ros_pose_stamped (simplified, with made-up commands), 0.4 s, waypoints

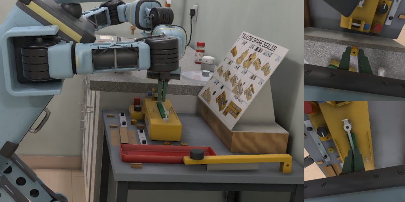R 462 69 99, 0 -1 -100, 100 -1 0, 4. L 457 239 157, 0 0 -100, -100 3 0, 19. Base. Camera 217 -1636 536, 12 96 -25, 99 -10 9
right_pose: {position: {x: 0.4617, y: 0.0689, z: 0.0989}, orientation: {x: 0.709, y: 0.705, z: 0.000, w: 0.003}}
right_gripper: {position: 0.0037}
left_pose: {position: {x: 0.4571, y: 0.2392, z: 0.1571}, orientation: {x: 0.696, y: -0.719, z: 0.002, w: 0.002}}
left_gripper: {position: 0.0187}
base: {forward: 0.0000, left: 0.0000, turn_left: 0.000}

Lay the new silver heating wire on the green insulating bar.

right_pose: {position: {x: 0.4620, y: 0.0709, z: 0.0889}, orientation: {x: 0.709, y: 0.705, z: -0.005, w: 0.008}}
right_gripper: {position: 0.0000}
left_pose: {position: {x: 0.4574, y: 0.2393, z: 0.1572}, orientation: {x: 0.696, y: -0.719, z: 0.002, w: 0.002}}
left_gripper: {position: 0.0139}
